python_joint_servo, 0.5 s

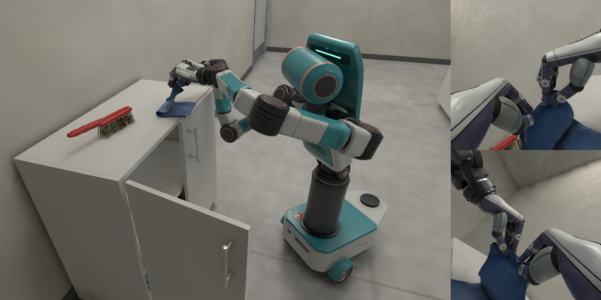R joints 51 36 52 124 75 -83 -13, 522 -438 919, 83 22 -51, 49 12 86, 0, tips 15 39 122, 22 54 121, 4 51 120, -12 48 119, -28 50 106. L joints 135 -12 -86 83 35 -46 79, 557 -394 925, 43 -55 -72, -44 56 -70, 0, tips 15 -38 123, 21 -54 121, 5 -51 120, -13 -48 119, -28 -55 107. Torso joints 58. Camera 910 729 1350, -39 -75 -54, -89 46 0
right.servo_j([0.898, 0.620, 0.908, 2.159, 1.315, -1.454, -0.219])
right.gripper.move(0.000)
right.move_thumb(0.015, 0.039, 0.122)
right.move_index(0.022, 0.054, 0.121)
right.move_middle(0.004, 0.051, 0.120)
right.move_ring(-0.012, 0.048, 0.119)
right.move_little(-0.028, 0.050, 0.106)
left.servo_j([2.349, -0.205, -1.504, 1.457, 0.608, -0.796, 1.373])
left.gripper.move(0.000)
left.move_thumb(0.015, -0.038, 0.123)
left.move_index(0.021, -0.054, 0.121)
left.move_middle(0.005, -0.051, 0.120)
left.move_ring(-0.013, -0.048, 0.119)
left.move_little(-0.028, -0.055, 0.107)
torso.move(0.058)

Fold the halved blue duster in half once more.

right.servo_j([0.929, 0.750, 0.731, 2.206, 0.977, -1.473, 0.018])
right.move_thumb(0.015, 0.040, 0.122)
right.move_middle(0.004, 0.050, 0.120)
right.move_little(-0.028, 0.051, 0.106)
left.servo_j([2.358, -0.252, -1.523, 1.322, 0.655, -0.707, 1.322])
left.move_thumb(0.015, -0.040, 0.122)
left.move_index(0.021, -0.053, 0.120)
left.move_middle(0.005, -0.050, 0.120)
left.move_ring(-0.013, -0.049, 0.119)
left.move_little(-0.028, -0.054, 0.107)
torso.move(0.061)
